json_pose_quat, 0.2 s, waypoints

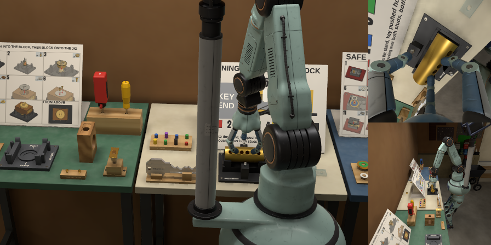R 334 95 87, 11 -1 -99, -99 -1 -11, 60, tips 0 -49 147, 27 19 146, -26 19 145. Base. Camera -1267 193 1163, 85 5 -53, 7 -100 1
{"arm": {"position": [0.334, 0.095, 0.087], "rotation": [0.038, -0.710, 0.702, -0.042], "gripper": 0.060, "thumb": [0.000, -0.049, 0.147], "index": [0.027, 0.019, 0.146], "middle": [-0.026, 0.019, 0.145]}, "base": [0.000, 0.000, 0.000]}

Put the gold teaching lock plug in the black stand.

{"arm": {"position": [0.342, 0.096, 0.085], "rotation": [0.042, -0.709, 0.702, -0.044], "gripper": 0.058, "index": [0.029, 0.007, 0.146], "middle": [-0.031, 0.006, 0.145]}}
